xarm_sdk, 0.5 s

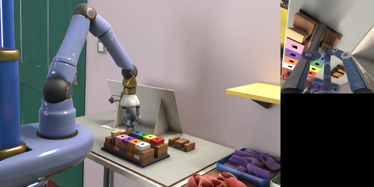R 434 -35 117, 0 -7 -100, 100 0 0, 0, tips 0 -6 145, 7 4 145, -6 4 145. Base. Camera -643 -1040 574, 73 65 -20, 67 -74 6
arm.set_servo_cartesian([433.6, -35.0, 116.7, 179.7, 4.2, 89.9])
arm.set_gripper_position(0)
arm.move_thumb(0.0, -6.4, 145.2)
arm.move_index(6.6, 4.3, 145.4)
arm.move_middle(-6.1, 4.0, 145.3)
base.move(0.0, 0.0, 0.0)

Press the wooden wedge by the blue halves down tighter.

arm.set_servo_cartesian([432.5, -37.0, 104.8, 180.1, 4.2, 89.9])
arm.move_thumb(0.0, -5.3, 145.5)
arm.move_index(3.6, 1.4, 144.8)
arm.move_middle(-5.0, 2.9, 145.6)
base.move(0.0, -0.1, 0.0)
